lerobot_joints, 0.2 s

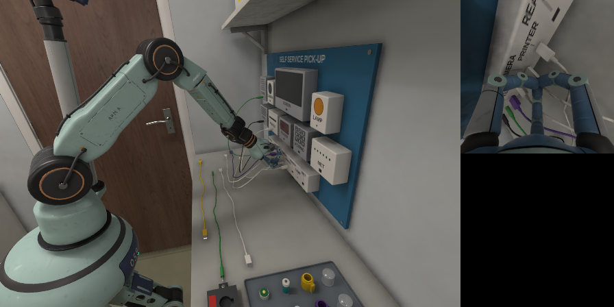R joints -27 38 98 78 -22 123, 613 243 111, 69 0 -73, -73 4 -69, 0, tips 0 -6 130, 8 5 133, -8 5 133. Torso joints 255. Base. Camera 320 -518 539, 12 90 -42, 98 -17 -9
{"j1.pos": -27.3, "j2.pos": 38.4, "j3.pos": 97.5, "j4.pos": 77.9, "j5.pos": -21.9, "j6.pos": 122.6, "grip.pos": 0, "thumb_x.pos": 0.0, "thumb_y.pos": -5.7, "thumb_z.pos": 129.9, "index_x.pos": 8.2, "index_y.pos": 4.5, "index_z.pos": 133.2, "middle_x.pos": -8.3, "middle_y.pos": 4.7, "middle_z.pos": 133.0, "t1.pos": 255.0, "forward.pos": 0.0, "left.pos": 0.0, "turn_left.pos": 0.0}

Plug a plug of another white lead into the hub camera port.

{"j1.pos": -27.0, "j2.pos": 39.1, "j3.pos": 96.2, "j4.pos": 78.7, "j5.pos": -21.6, "j6.pos": 121.4, "grip.pos": 1, "thumb_x.pos": 0.0, "thumb_y.pos": 1.6, "thumb_z.pos": 123.9, "index_x.pos": -10.9, "index_y.pos": -6.5, "index_z.pos": 116.6, "middle_x.pos": 9.9, "middle_y.pos": -5.7, "middle_z.pos": 117.2, "t1.pos": 255.1, "forward.pos": 0.1, "left.pos": -0.2, "turn_left.pos": 0.0}
